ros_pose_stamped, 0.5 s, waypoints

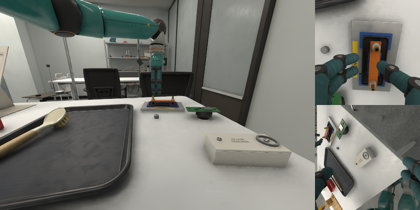R 436 -257 960, 23 60 -77, -27 -72 -64, 109, tips 0 -64 145, 12 63 146, -12 62 147. L 644 230 837, -2 -1 -100, 94 33 -2, 28, tips 0 23 146, 12 -22 147, -12 -22 146. Base. Head 22 17. Camera 178 36 923, 88 36 -29, 38 -92 0
right_pose: {position: {x: 0.4364, y: -0.2573, z: 0.9600}, orientation: {x: -0.924, y: 0.169, z: -0.061, w: 0.337}}
right_gripper: {position: 0.1095}
right_thumb: {thumb_x: 0.0000, thumb_y: -0.0641, thumb_z: 0.1452}
right_index: {index_x: 0.0115, index_y: 0.0627, index_z: 0.1464}
right_middle: {middle_x: -0.0115, middle_y: 0.0623, middle_z: 0.1469}
left_pose: {position: {x: 0.6443, y: 0.2303, z: 0.8373}, orientation: {x: -0.580, y: -0.815, z: 0.009, w: 0.007}}
left_gripper: {position: 0.0280}
left_thumb: {thumb_x: 0.0000, thumb_y: 0.0233, thumb_z: 0.1457}
left_index: {index_x: 0.0115, index_y: -0.0218, index_z: 0.1466}
left_middle: {middle_x: -0.0115, middle_y: -0.0218, middle_z: 0.1463}
base: {forward: 0.0000, left: 0.0000, turn_left: 0.000}
head: {pan: 0.391, tilt: 0.299}

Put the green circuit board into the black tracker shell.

right_pose: {position: {x: 0.4363, y: -0.2574, z: 0.9600}, orientation: {x: -0.924, y: 0.169, z: -0.061, w: 0.337}}
right_gripper: {position: 0.1096}
right_thumb: {thumb_x: 0.0000, thumb_y: -0.0638, thumb_z: 0.1453}
right_index: {index_x: 0.0115, index_y: 0.0626, index_z: 0.1468}
right_middle: {middle_x: -0.0115, middle_y: 0.0617, middle_z: 0.1468}
left_pose: {position: {x: 0.6237, y: 0.1411, z: 0.8385}, orientation: {x: -0.580, y: -0.815, z: 0.009, w: 0.005}}
left_gripper: {position: 0.0453}
left_thumb: {thumb_x: 0.0000, thumb_y: 0.0331, thumb_z: 0.1457}
left_index: {index_x: 0.0115, index_y: -0.0317, index_z: 0.1466}
left_middle: {middle_x: -0.0115, middle_y: -0.0317, middle_z: 0.1463}
base: {forward: 0.0000, left: -0.0001, turn_left: 0.000}
head: {pan: 0.393, tilt: 0.297}
